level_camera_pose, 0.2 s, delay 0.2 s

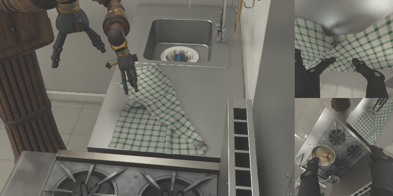R -237 642 985, 0 100 0, 80 0 60, 126, tips 0 -75 145, 23 74 147, 0 74 147, -23 74 147. L -107 1105 1443, 28 95 -12, 7 10 99, 41, tips 0 30 145, 23 -102 129, 0 -29 146, -23 -103 129. Camera 1225, -3 64 77, 100 4 0
R441661496500600500580500560126t500500500i500500500m500500500r500500500 L473776611528595488507510599041t500500500i500500500m500500500r500500500

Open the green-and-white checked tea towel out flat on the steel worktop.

L466779619519598496484508598041r500499500
